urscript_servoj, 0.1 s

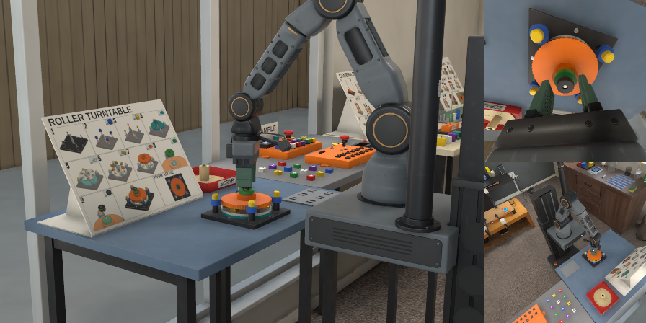R joints -10 20 125 0 36 165, 418 64 94, 0 0 -100, -42 91 0, 44. Torso joints 490. Base. Camera -470 1409 496, 54 -81 -22, -83 -56 0
servoj([-0.1749, 0.3463, 2.1776, 0.0033, 0.6219, 2.8851])
rq_move(137)
set_torso([0.490])
set_base([0.000, 0.000, 0.0000])

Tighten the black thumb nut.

servoj([-0.1758, 0.2404, 2.1741, 0.0027, 0.7309, 2.8867])
set_base([0.000, 0.000, 0.0001])
